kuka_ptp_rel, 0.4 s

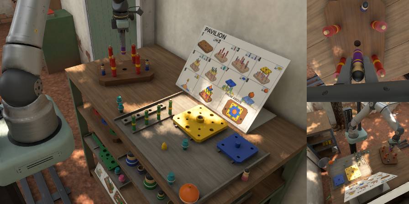R joints -51 38 -29 87 20 61 38, 531 298 1032, 0 0 -100, -36 -93 0, 20. Torso joints 572. Base. Camera -2 -743 1533, 46 67 -59, 83 -56 0

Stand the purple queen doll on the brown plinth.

PTP_REL {A1 0.55, A2 3.69, A3 1.03, A4 1.53, A5 2.09, A6 -4.65, A7 -1.29}
GRIP(16.5)
